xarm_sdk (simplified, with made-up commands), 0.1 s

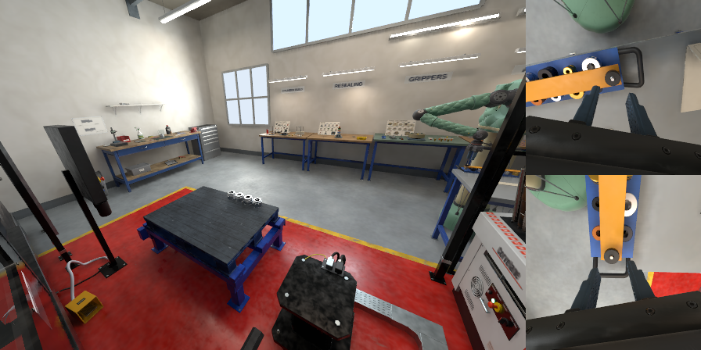R 386 -365 955, 0 0 -100, 98 22 0, 40. L 398 14 956, 0 0 -100, 44 90 0, 40. Base. Camera 2677 -1233 1537, -79 -48 -39, -50 87 -5
right.set_servo_cartesian([385.7, -365.4, 954.9, -179.8, 0.0, 102.7])
right.set_gripper_position(311)
left.set_servo_cartesian([398.3, 13.6, 956.0, 179.9, 0.0, 153.7])
left.set_gripper_position(308)
base.move(0.0, 0.0, 0.0)

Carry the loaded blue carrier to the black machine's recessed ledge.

right.set_servo_cartesian([400.6, -359.5, 1006.4, -179.9, -0.2, 112.2])
left.set_servo_cartesian([404.7, 17.0, 1010.7, 179.9, 0.0, 158.0])
base.move(-0.1, 0.0, 0.0)
